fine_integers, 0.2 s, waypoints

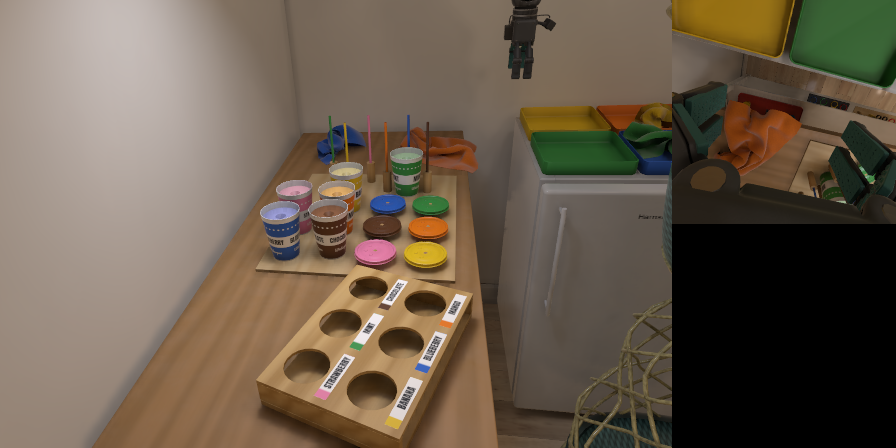R 395 -665 1067, 0 0 -100, 0 100 0, 112. Camera 555 854 1438, 23 -84 -49, -97 -22 -8
39492,-66476,106667,36,-31415,-23,11191

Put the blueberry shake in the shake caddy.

40920,-64793,106877,-3,-31413,-2,11200
